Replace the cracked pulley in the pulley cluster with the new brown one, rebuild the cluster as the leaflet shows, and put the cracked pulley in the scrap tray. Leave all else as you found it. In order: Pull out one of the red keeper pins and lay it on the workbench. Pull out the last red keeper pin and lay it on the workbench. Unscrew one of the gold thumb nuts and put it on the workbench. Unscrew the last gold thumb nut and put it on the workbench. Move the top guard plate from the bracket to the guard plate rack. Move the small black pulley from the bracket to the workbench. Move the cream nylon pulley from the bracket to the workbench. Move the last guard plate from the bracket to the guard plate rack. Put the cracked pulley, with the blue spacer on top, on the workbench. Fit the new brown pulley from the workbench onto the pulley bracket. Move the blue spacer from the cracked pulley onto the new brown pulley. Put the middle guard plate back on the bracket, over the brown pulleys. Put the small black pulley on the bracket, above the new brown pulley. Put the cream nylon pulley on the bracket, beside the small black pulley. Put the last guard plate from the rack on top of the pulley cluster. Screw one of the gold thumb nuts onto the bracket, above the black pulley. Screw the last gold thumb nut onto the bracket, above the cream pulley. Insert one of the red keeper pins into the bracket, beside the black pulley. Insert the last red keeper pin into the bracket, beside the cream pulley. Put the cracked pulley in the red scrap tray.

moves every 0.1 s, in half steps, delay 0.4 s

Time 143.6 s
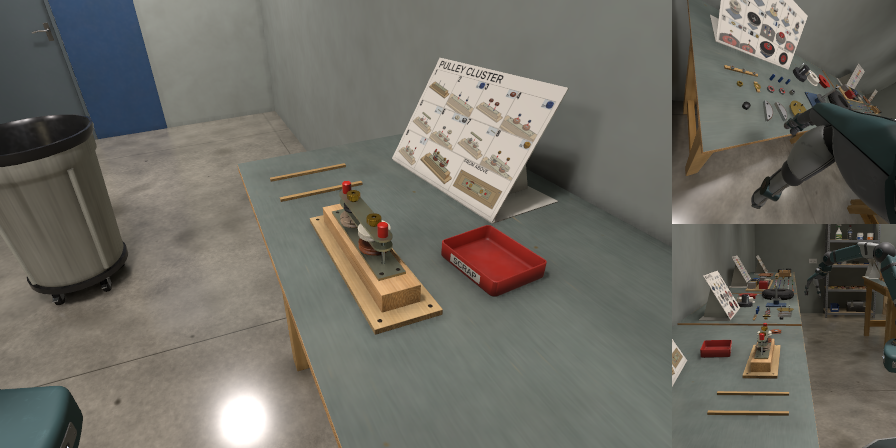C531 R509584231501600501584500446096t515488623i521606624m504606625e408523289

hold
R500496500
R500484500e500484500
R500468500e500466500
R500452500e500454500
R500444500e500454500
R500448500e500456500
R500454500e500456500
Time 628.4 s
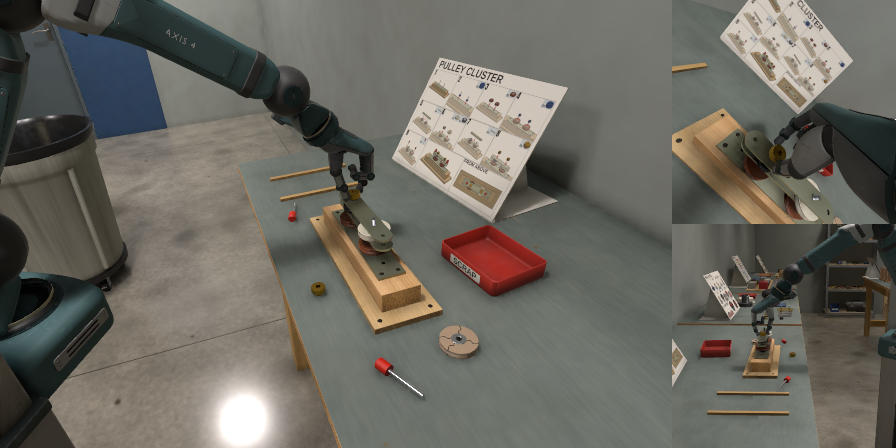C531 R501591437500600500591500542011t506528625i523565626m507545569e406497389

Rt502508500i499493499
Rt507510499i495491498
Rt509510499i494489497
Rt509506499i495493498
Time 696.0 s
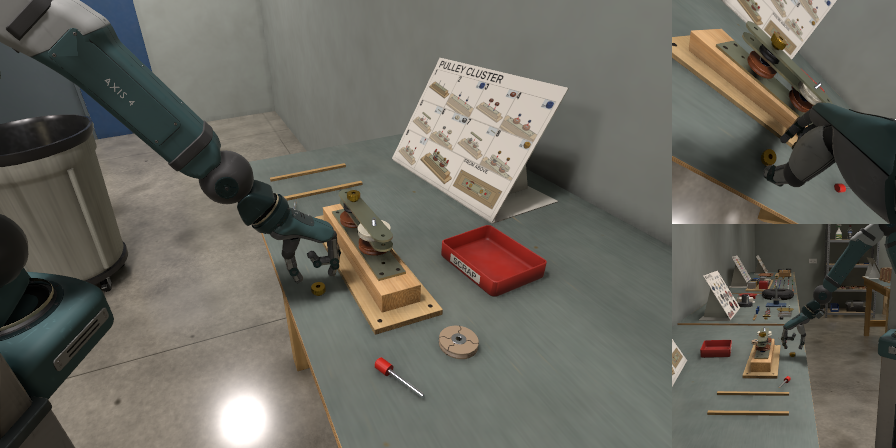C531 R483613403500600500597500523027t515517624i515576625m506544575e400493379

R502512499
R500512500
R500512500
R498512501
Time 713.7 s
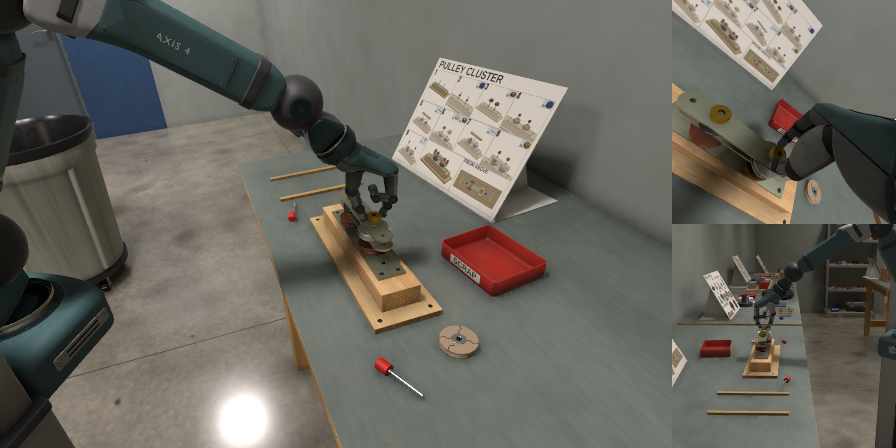C531 R509591414500600500597500526010t515529624i516564625m507545569e407497382

Rt484505500i514495500
Rt486508500i513493500
Rt494509500i506492500
Rt502510500i498490499
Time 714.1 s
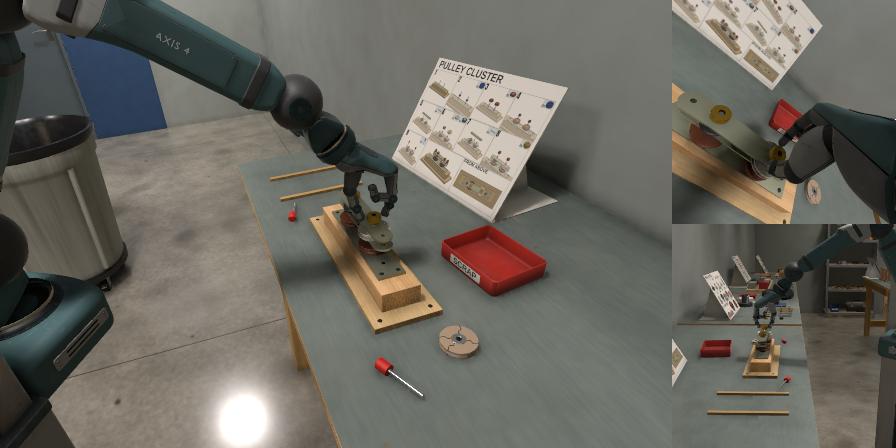C531 R509591414500600500597500526017t512525624i519568625m507545569e407496382

Rt508511499i494489497
Rt510508500
Rt509507499i496494498
Rt509507499i495495498
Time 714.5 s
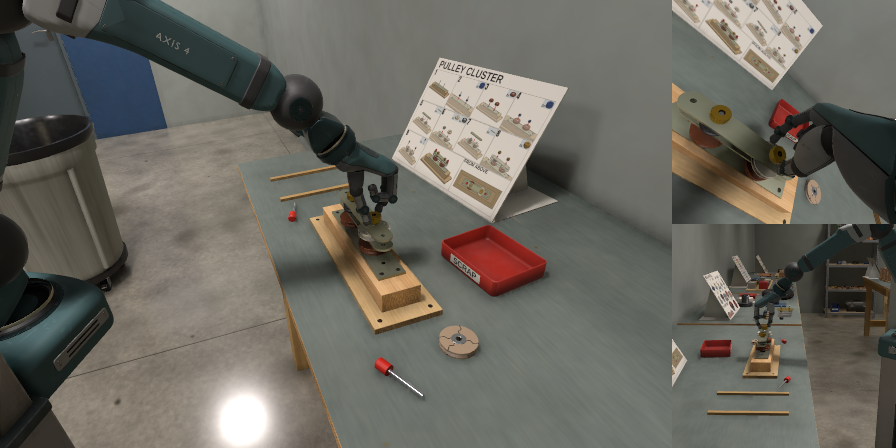C531 R509591414500600500597500526004t500533624i530559625m507545569e407497382

Rt510507498
Rt511507497i494495497
Rt512508497i494494497
Rt512509497i494493497
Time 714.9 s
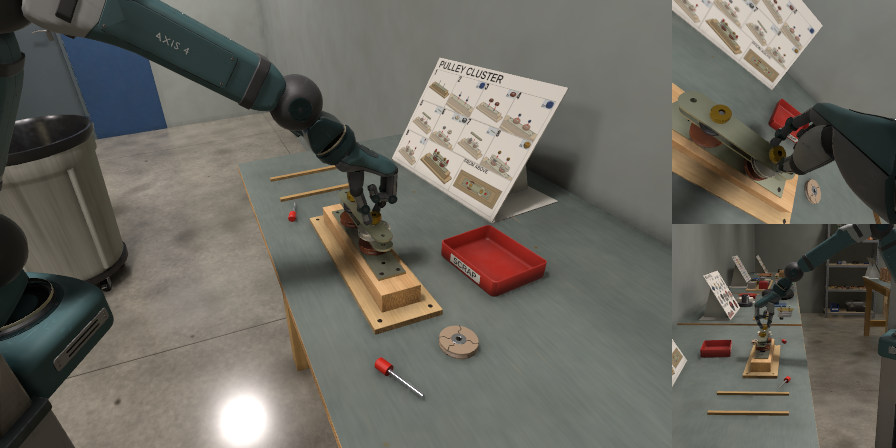C531 R509591414500600500597500526003t503533625i527557625m507545569e407496382

Rt510510497i494492497
Rt509511497
Rt505501500i497501500
Rt503498500i499503500
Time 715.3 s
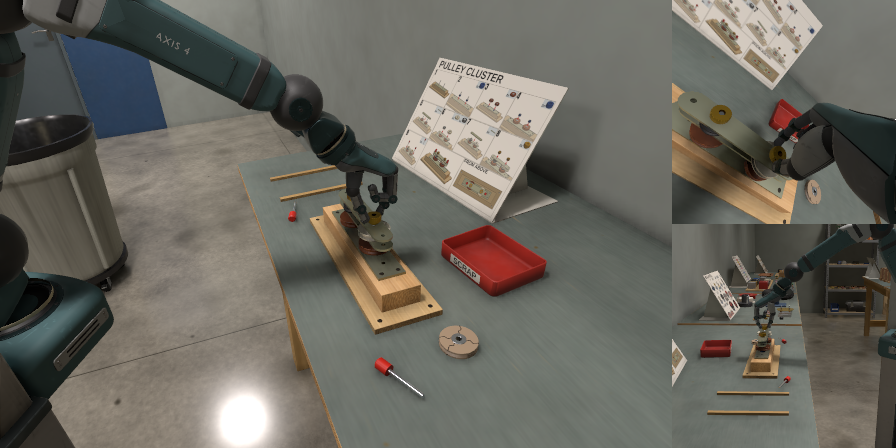C531 R509591414500600500597500526009t509529624i521562625m507545569e407497382

Rt502496500i500505500
R500500500t499497499i502503499
Rt491499500i507501500
Rt485503500i513497500
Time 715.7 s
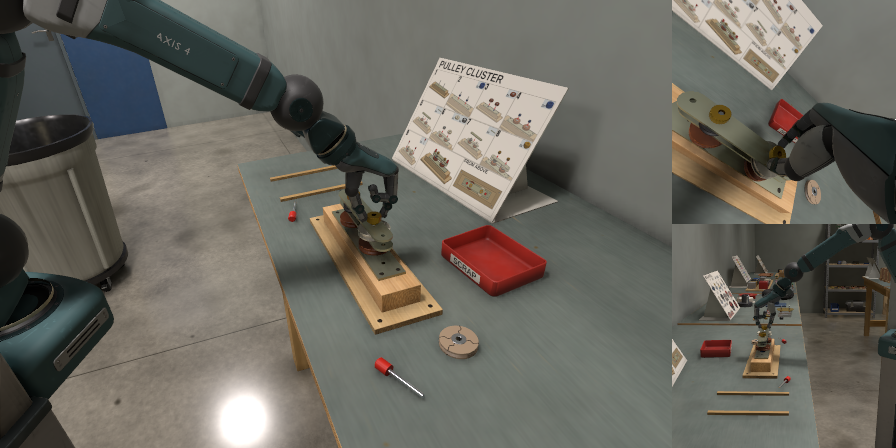C531 R509591414500600500597499526012t515528625i515565625m507545569e407497382

Rt484507500i514493500
Rt491508500i509492500
Rt499510499i501491499
Rt506511499i495490498
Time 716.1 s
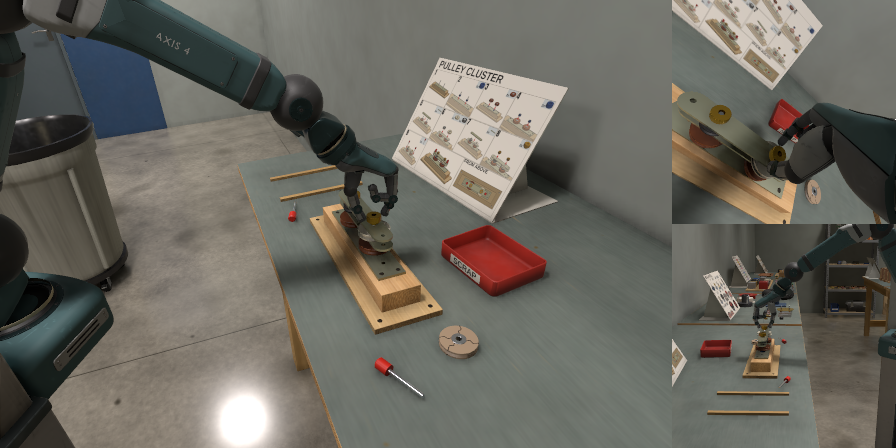C531 R509591414500600500597500526016t511525624i520568625m507545569e407497382

Rt509511498i494489497
Rt510507499i496494498
Ri496495498
Rt510507499i495495498
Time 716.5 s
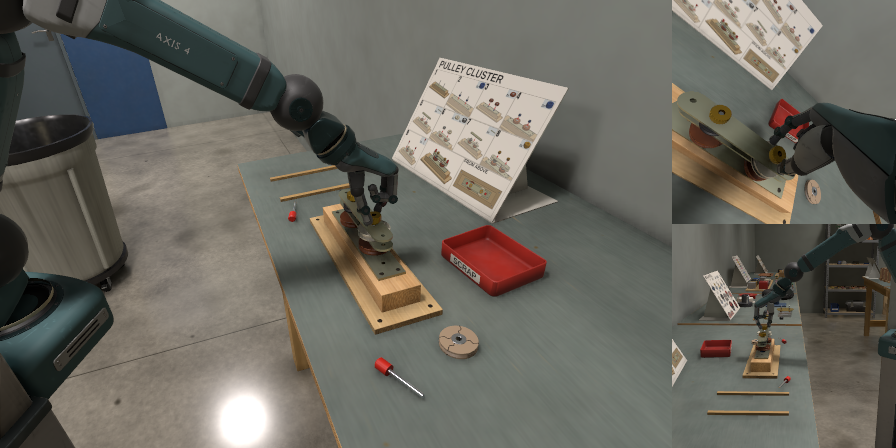C531 R509591414500600500597500526003t500533624i530558625m507545569e407497382

Rt511507498i494495497
Rt512508497i494495497
Rt512509497i494494497
Rt511510497i494493497
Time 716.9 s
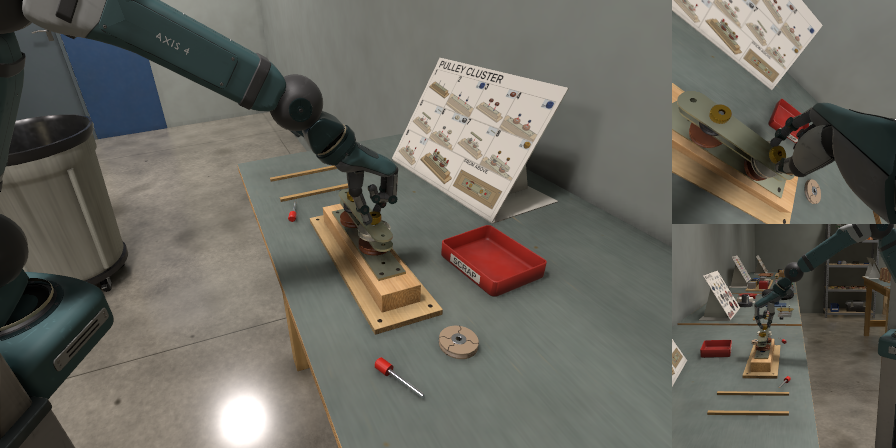C531 R509591414500600500597500526003t503533624i527558625m507545569e407497382

Rt510511497
hold
Rt504499499i498502500
Rt502496499i498505500
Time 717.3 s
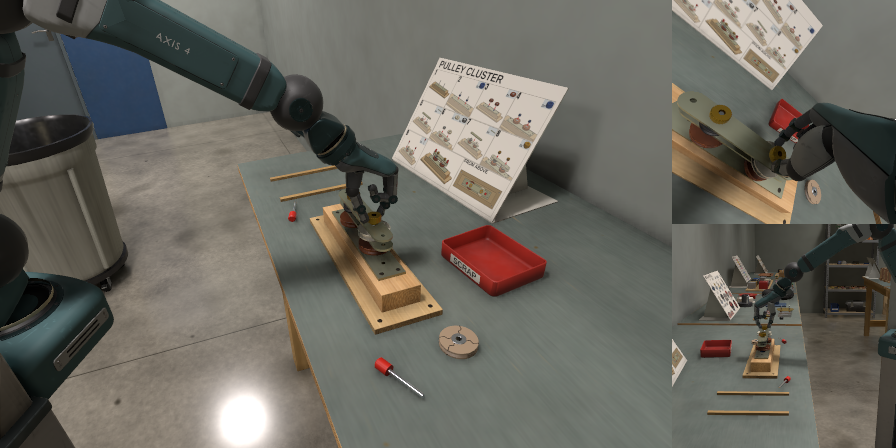C531 R509591414500600500597500526009t510529624i520562625m507545569e407497382

Rt501496500i499505500
Rt495498500i505503500
Rt488502500i512498500
Rt484506500i515494500
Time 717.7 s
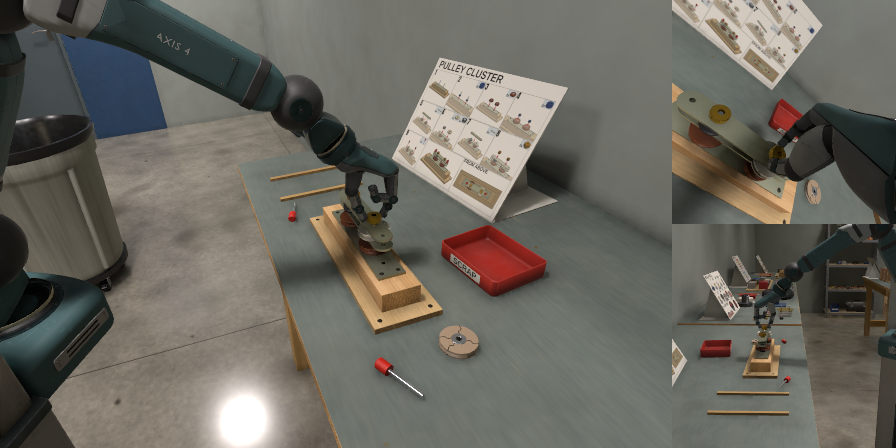C531 R509591414500600500597500526012t515527624i515565625m507545569e407497382

Rt487508500i511492500
Rt495509500i504492500
Rt504510499i497490498
Rt509511499i494489497
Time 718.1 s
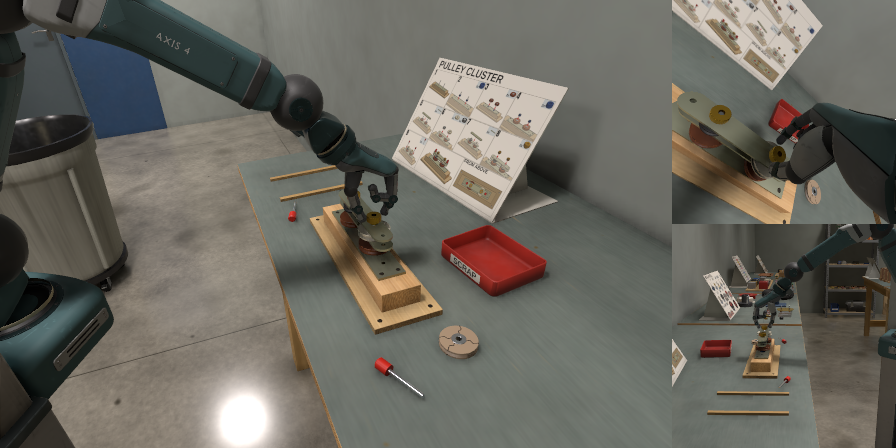C531 R509591414500600500597500526015t508526624i523567625m507545569e407497382

Rt510508500i495493498
Rt509507499
Rt509507499i495495498
Rt510507498i494495497
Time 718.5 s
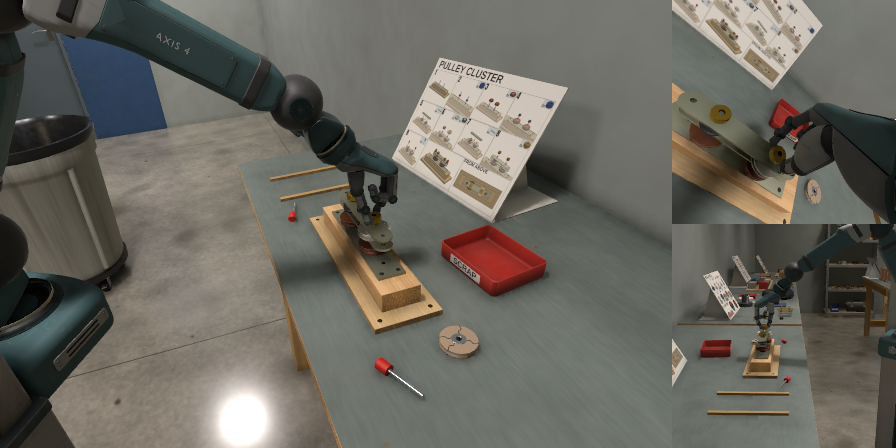C531 R509591414500600500597500526002t501534624i529557624m507545569e407497382

Rt511507498i493495497
Rt512508497i494494497
Rt512510497i495493497
Rt510511496i495492497
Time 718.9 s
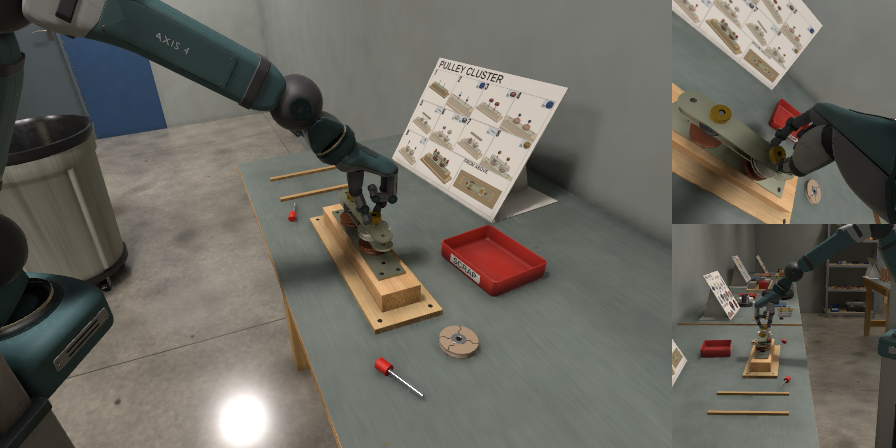C531 R509591414500600500597500526004t503532624i526558625m507545569e407496382

Rt509512497
Rt504500499i497501500
Rt502497499i499504500
Rt502496500i500505500
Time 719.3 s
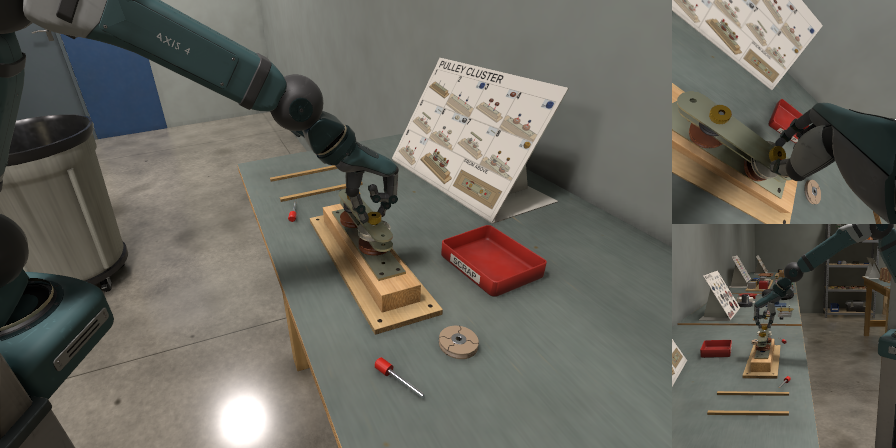C531 R509591414500600500597500526010t512529624i518563625m507545569e407497382

Rt498497500i503503500
Rt491500500i509500500
Rt485504500i514496500
Rt485508500i514493500
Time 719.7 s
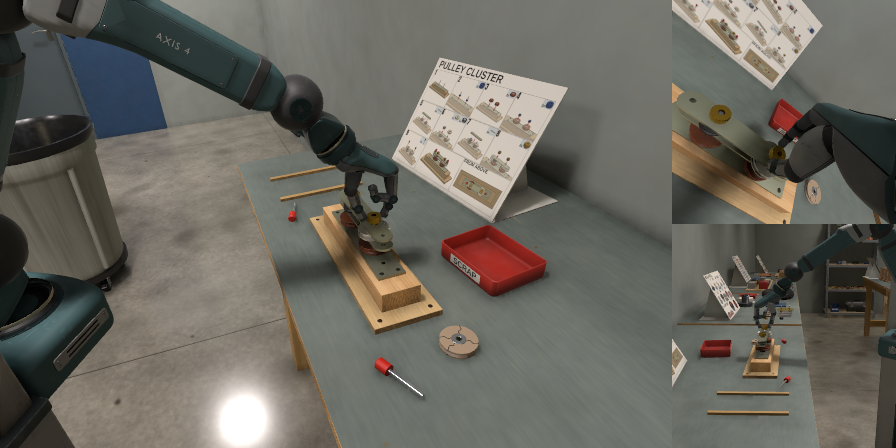C531 R509591414500600500597499526014t516527624i515566625m507545569e407497382

Rt491508500i507492500
Rt500510500i499491499
Rt507511499i494489497
Rt509511499i494490497
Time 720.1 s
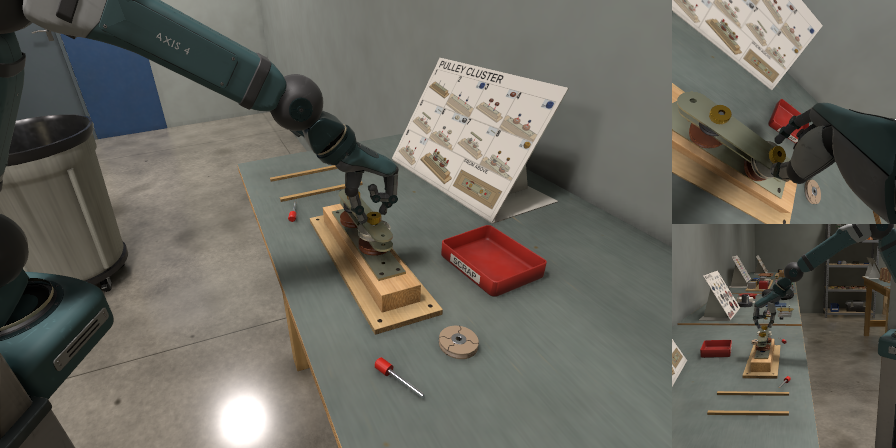C531 R509591414500600500597500526014t505527624i526566625m507545569e407497382

Rt510507499i496494498
Ri496495498
Rt510507499i495495498
Rt511507498i494495497
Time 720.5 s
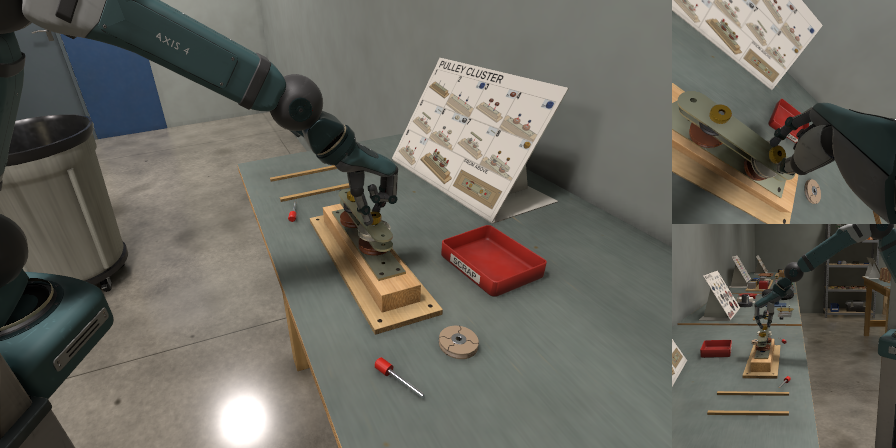C531 R509591414500600500597500526002t501534624i528557625m507545569e407497382

Rt512508497i494495497
Rt512509497i493494497
Rt511510497
Rt510511497i496491498
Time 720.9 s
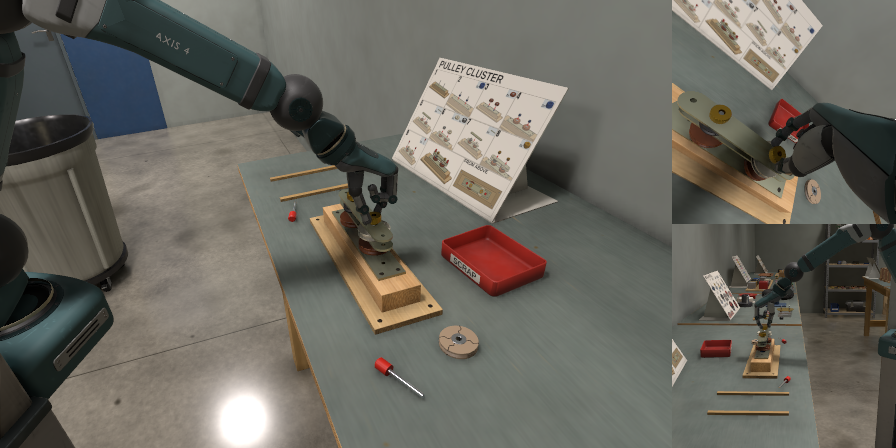C531 R509591414500600500597500526005t504532625i526559625m507545569e407497382

hold
Rt503499499i498502500
Rt502496499i499505499
Rt500496499i500505499
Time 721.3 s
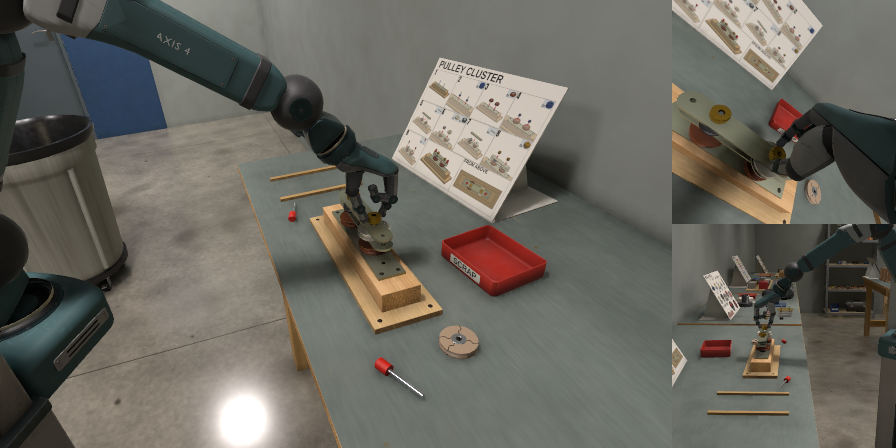C531 R509591414500600500597500526010t512529624i517563625m507545569e407497382

Rt494498500i506502500
Rt486502500i512498500
Rt484507500i515493500
Rt489508500i511492500
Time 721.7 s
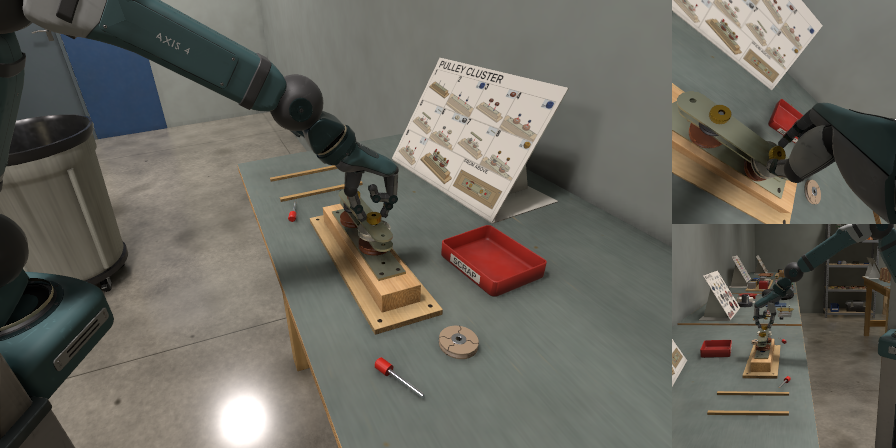C531 R509591414500600500597500526015t516526624i515568625m507545569e407497382

Rt498509500i503491499
Rt505510499i496490498
Rt508511499i493489497
Rt509508500i495494499
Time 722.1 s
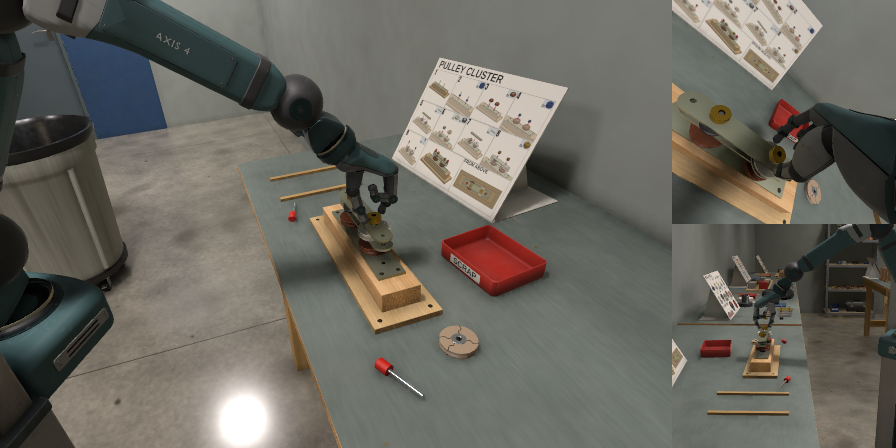C531 R509591414500600500597500526011t502529624i529564625m507545569e407497382

Rt509507499
Rt509507499i496495498
Rt510507498i496495497
Rt510508498i495495497
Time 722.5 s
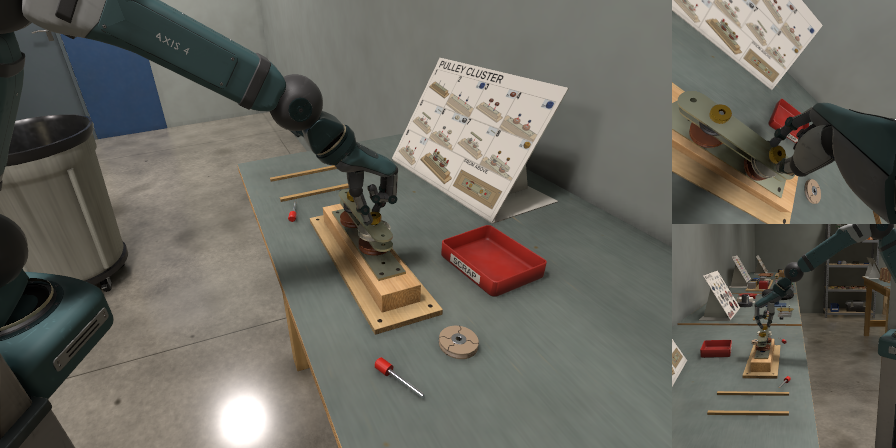C531 R509591414500600500597500526002t501534624i528557625m507545569e407497382

Rt511508498i495495497
Ri495494497
Rt509510497i495493497
Rt508510497
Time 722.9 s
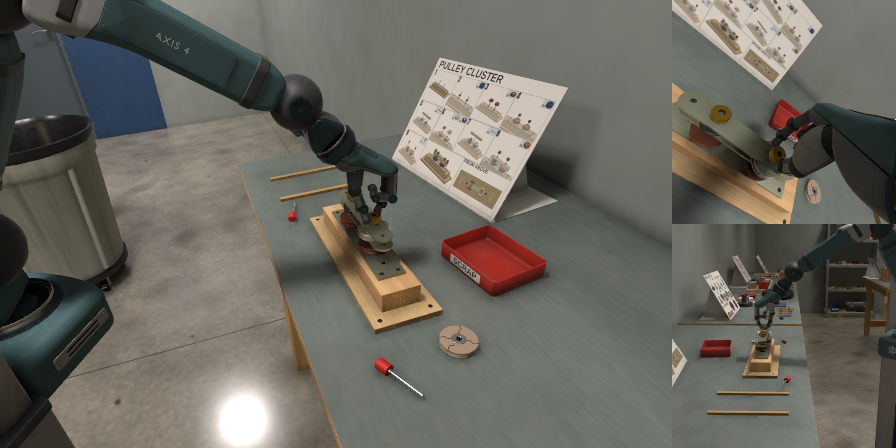C531 R509591414500600500597500526005t504531624i526559625m507545569e407496382

Rt502500499i498502500
Rt500497499i500505500
Rt499497500i502505500
Rt496498500i504502500
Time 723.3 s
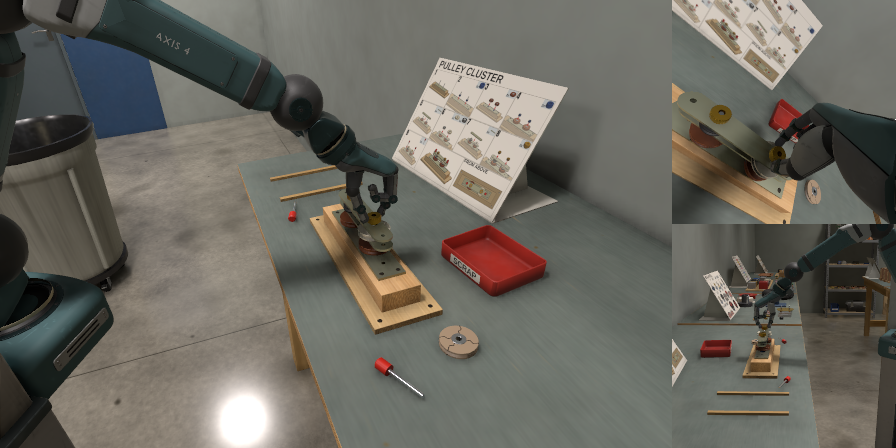C531 R509591414500600500597500526010t510529624i520563625m507545569e407497382

Rt492502500i508498500
Rt489505500i510495500
Rt491507500i509494500
Rt497508500i504493500
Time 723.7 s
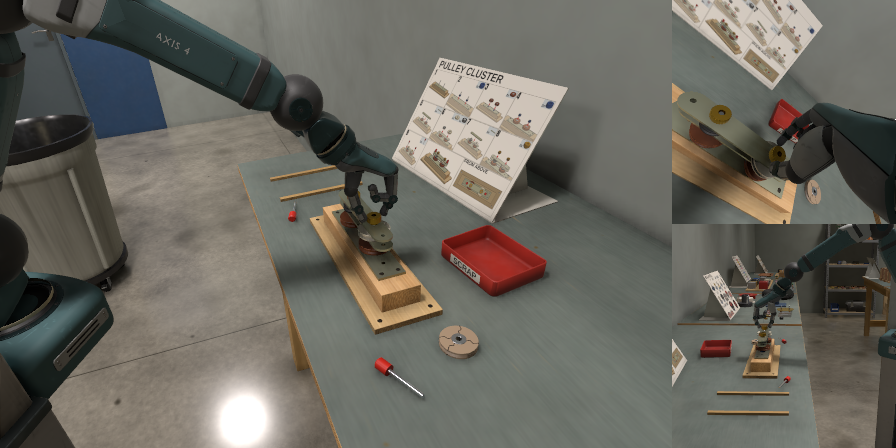C531 R509591414500600500597500526015t511526624i520567625m507545569e407497382

Rt504509500i498491499
Rt508511499i493489498
Rt510508500
Ri496494498
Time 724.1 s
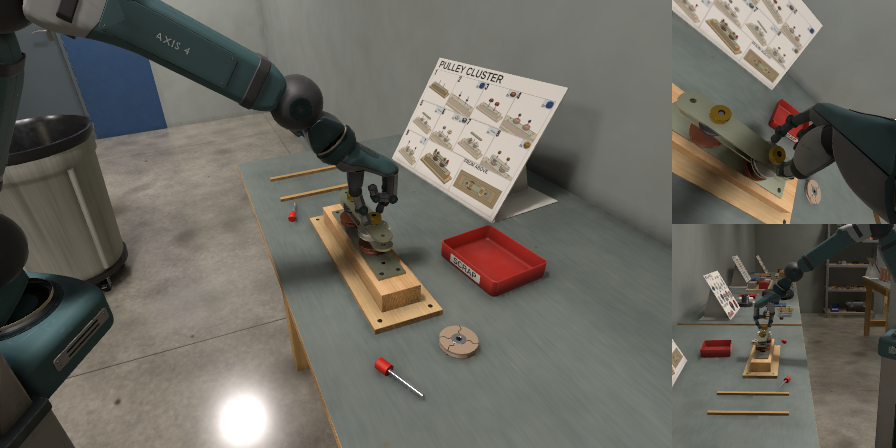C531 R509591414500600500597500526008t499530624i531562625m507545569e407497382

Rt509507499
hold
Ri497494498
Rt508507499
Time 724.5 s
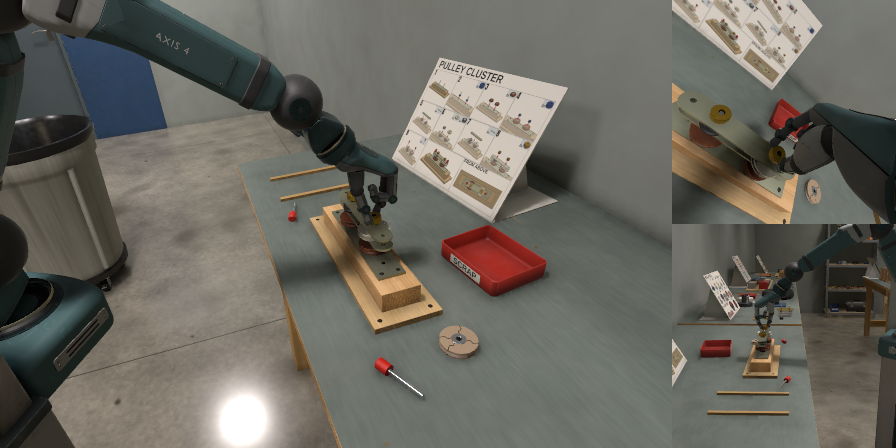C531 R509591414500600500597500526002t501534625i528557625m507545569e407497382

Rt509508499i496494497
Rt509508499i496494497
hold
Rt506510498i497492497
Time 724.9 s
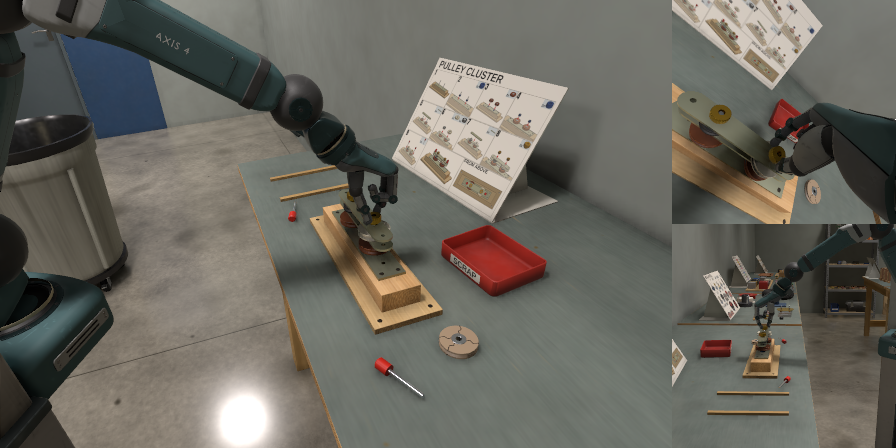C531 R509591414500600500597500526003t502533624i527558625m507545569e407497382

Rt503506498i500496498
Rt498500499i502502499
Rt497498499i503505500
Rt500497500i501506501
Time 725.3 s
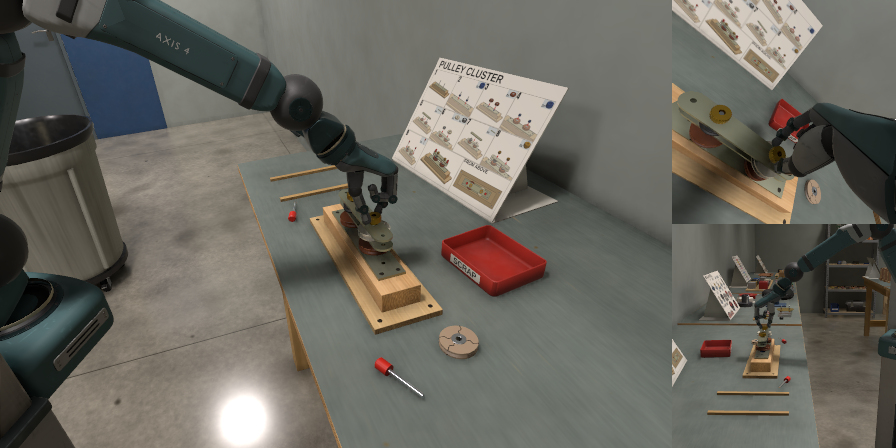C531 R509591414500600500597500526005t504532625i526559625m507545569e407497382

Rt505495500i496506501
Rt510495500i490505500
Rt512496500i489504500
Rt499501500i501500500
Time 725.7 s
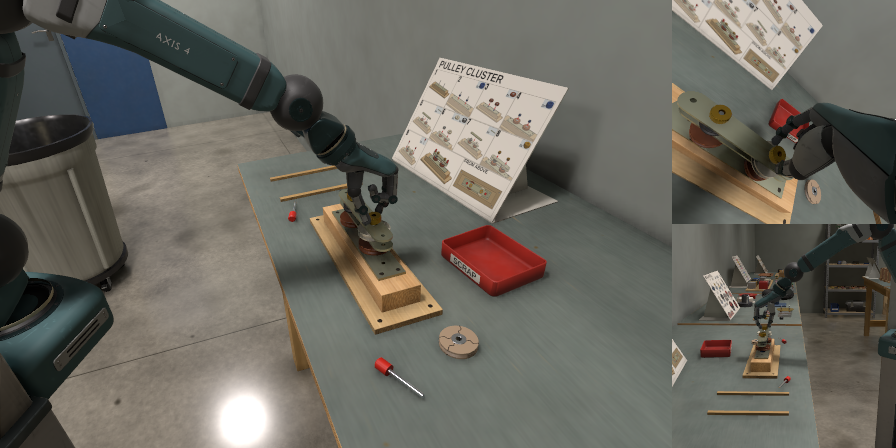C531 R509591414500600500597500526008t502530624i528562625m507545569e407497382

Rt502500500i497501500m500499504
Rt503499500i497500500m500499505
Ri495501500m500499505
R500502500498500501500i497500500
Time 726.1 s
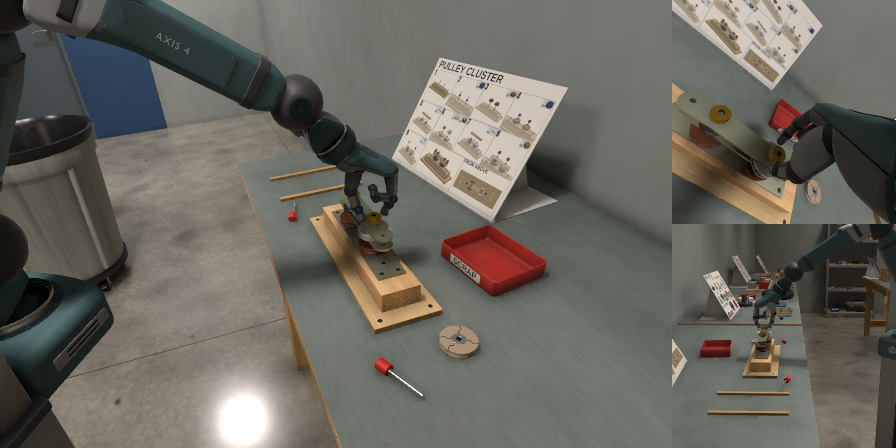C531 R509591414500600500597500526016t513525624i518569625m507545569e407497382

R501504497
R501506497i499500500
R499506498
R498504501500500500500
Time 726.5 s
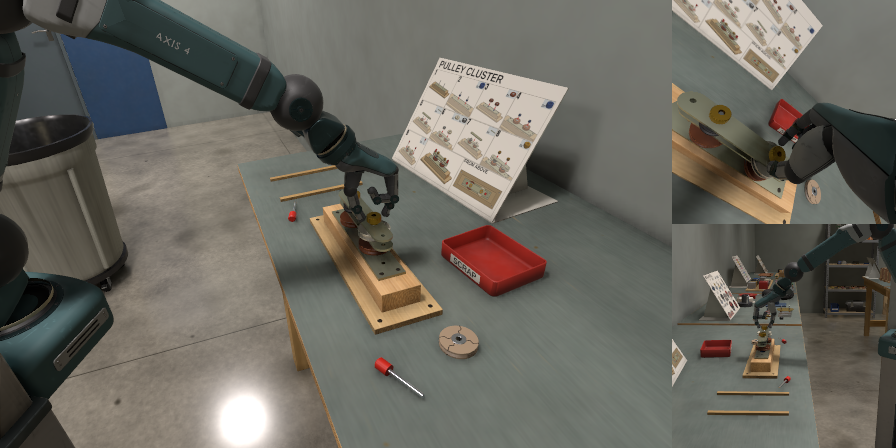C531 R509591414500600500597500526017t515525624i516569625m507543574e407497382

hold
hold
Rt500501501i500497500
Rt500504501i500495500
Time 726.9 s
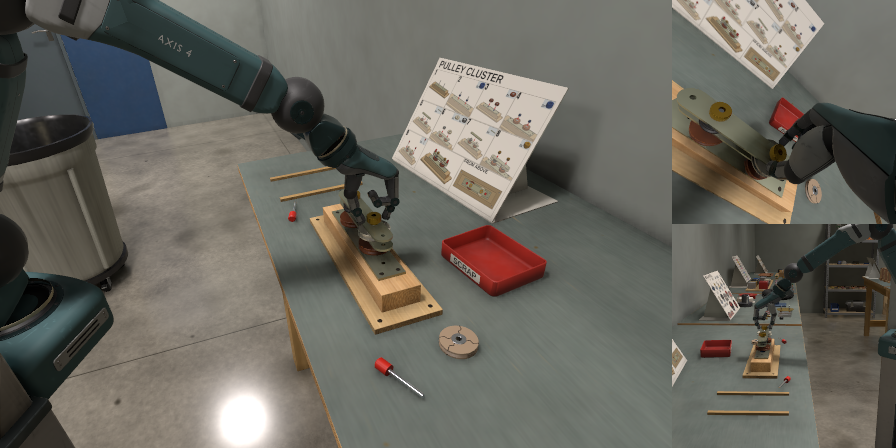C531 R509592414500600500597500526017t515524624i515569625m507543574e408497383

Rt500504500i500494500
Rt500506500i500494500
Rt500506500i500499500
Rt500502499i501496499
Rt500505498i501492498m500500498
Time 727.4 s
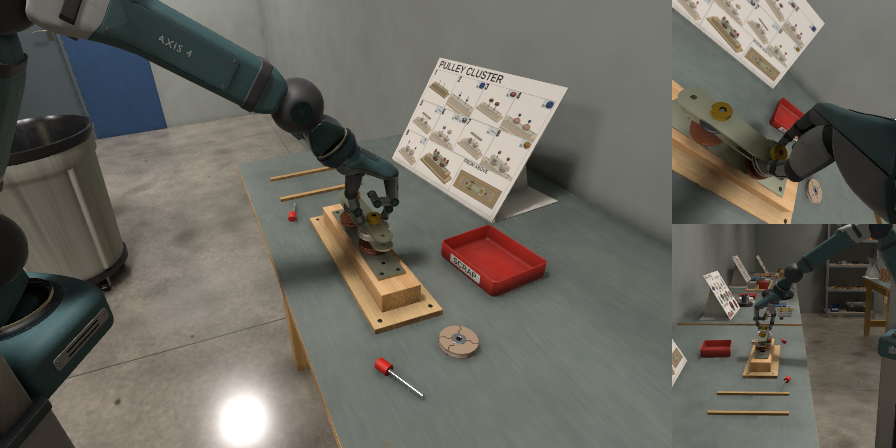C531 R509592414500600500597500526013t515526625i515566626m507543574e408497383

Rt501509497i502487496m500500497
Rt501510497m500500497
Rm500500497
Rm500500497
Rm500500497
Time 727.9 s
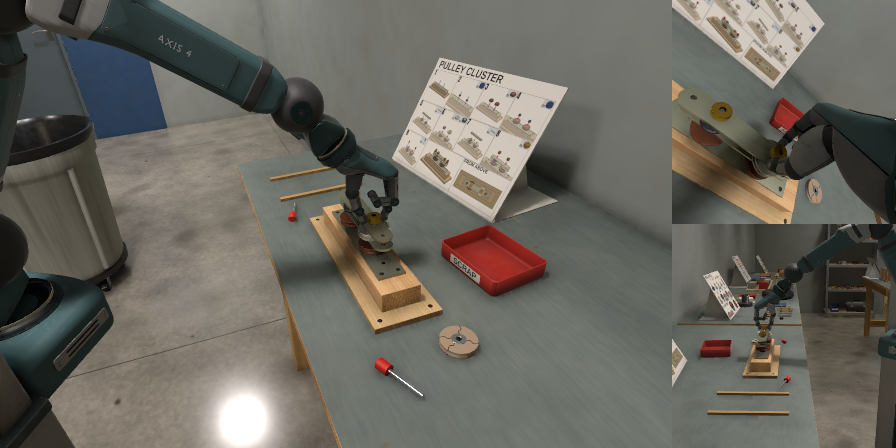C531 R509592414500600500597500526011t515529624i515565626m507543574e408497383

Rm500500497
hold
Rm500500497
hold
Rm500500497
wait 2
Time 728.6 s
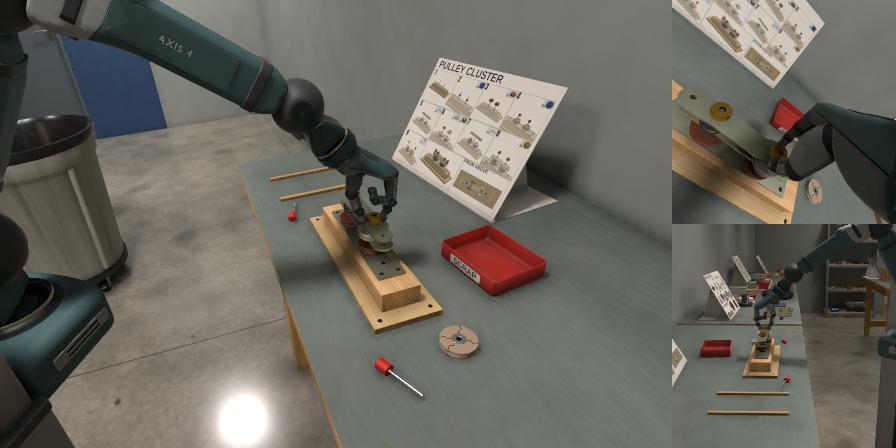C531 R509592414500600500597500526010t515529624i515564625m507544567e408497383

Rm500501498
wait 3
Rt501508498i501492498m500500501
Rt500498500i500502500m500500502
Rt499495500i500505500m500500503
Rt495496500i505503500m500500503
